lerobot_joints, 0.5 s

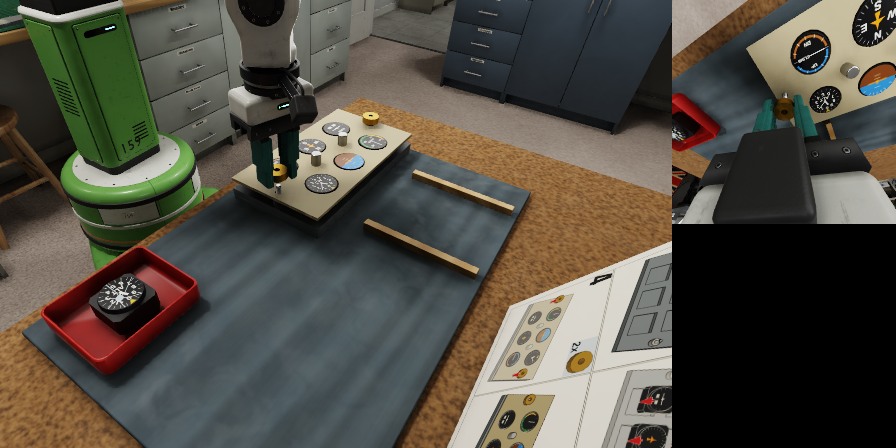R joints 84 80 -106 112 74 -79 -129, 732 -280 85, 0 0 -100, 34 94 0, 28. Torso joints 474. Camera 1037 -670 421, -35 66 -66, 87 50 4
{"j1.pos": 84.0, "j2.pos": 80.3, "j3.pos": -106.2, "j4.pos": 112.0, "j5.pos": 74.5, "j6.pos": -78.8, "j7.pos": -129.4, "grip.pos": 30, "t1.pos": 474.4}

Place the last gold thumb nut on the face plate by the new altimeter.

{"j1.pos": 83.9, "j2.pos": 79.8, "j3.pos": -106.8, "j4.pos": 111.7, "j5.pos": 74.1, "j6.pos": -78.5, "j7.pos": -130.5, "grip.pos": 0, "t1.pos": 474.4}
